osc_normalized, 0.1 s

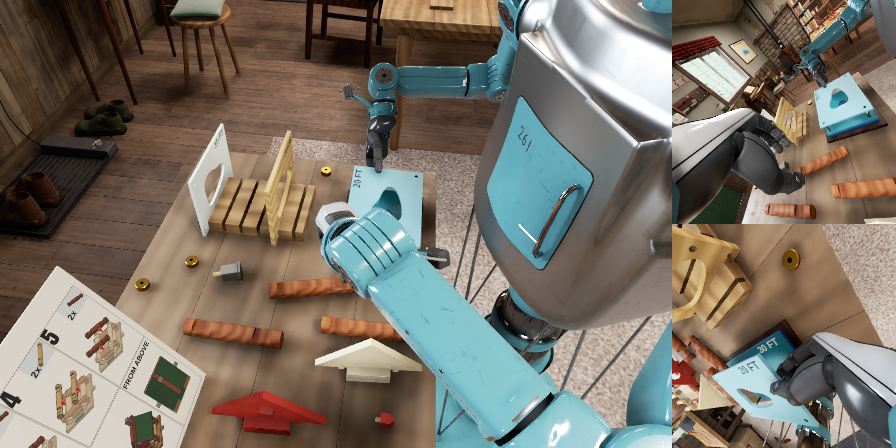R 273 -292 92, 17 99 -1, 5 -2 -100, 0, tips 17 39 124, 21 53 125, 4 53 124. L 432 45 232, 2 -19 -98, -12 97 -19, 43, tips 15 -18 124, 21 -76 125, 4 -76 125. Base. Camera 525 466 748, -14 -68 -72, -98 20 1

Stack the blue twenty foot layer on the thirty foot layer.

[-0.001, -0.006, -0.020, 0.000, 0.000, 0.000, 1.00, 0.000, 0.000, 0.000, 0.000, 0.000, 0.000, 0.000, 0.000, 0.000, 0.000, 0.000, 0.000, 0.000, 0.000, 0.000, 0.11, 0.000, 0.000, 0.000, 0.000, 0.000, 0.000, 0.000, 0.000, 0.000, 0.000, 0.000, 0.000]
